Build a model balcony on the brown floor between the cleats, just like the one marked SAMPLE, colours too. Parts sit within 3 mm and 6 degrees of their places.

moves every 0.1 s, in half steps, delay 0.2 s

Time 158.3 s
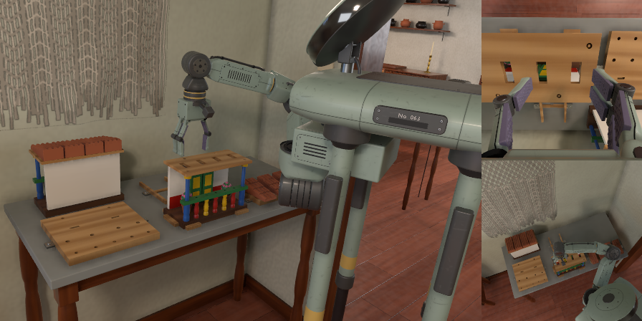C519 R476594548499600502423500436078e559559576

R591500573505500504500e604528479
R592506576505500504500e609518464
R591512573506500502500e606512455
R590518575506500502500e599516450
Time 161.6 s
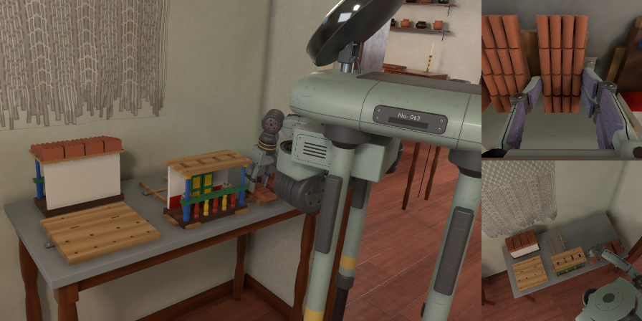C519 R528639592487598516423500437056e621591552

hold
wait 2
R500478500
R498452499
R497424497
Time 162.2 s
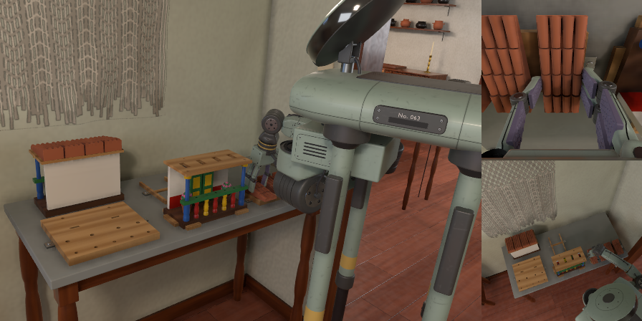C519 R528639592487598516423500437055e621591552

R493404496e489448503
R488394490e482440505
R480390483e474436509
R468394476e467436513
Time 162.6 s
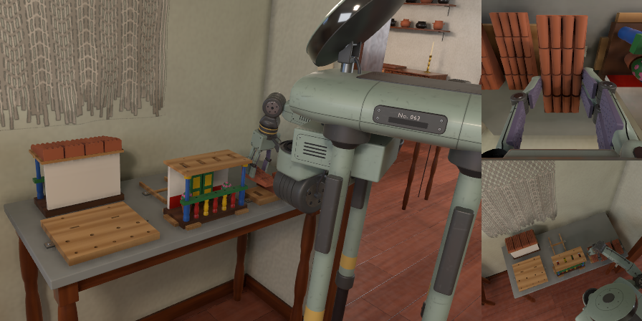C519 R528622591487598516423500437055e619585552

R455400468e460434515
R442414455e453434517
R434430449e447442522
R426446442e435466541
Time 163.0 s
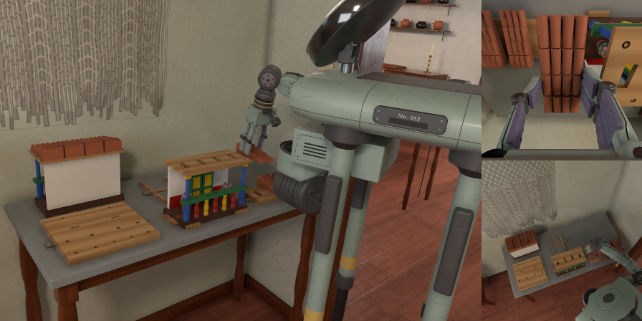C519 R520601585487598516423500437055e613571555

R415456435e420484557
R413470434e411490561
R414478432e401494558
R409486429e394494554
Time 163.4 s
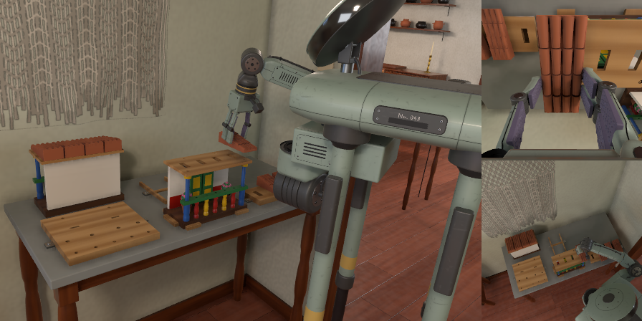C519 R504590573487598516423500437055e599563562

R410494431e392490540
R408500430e394478526
R412506432499498502500e403468510
R421516436e418468500
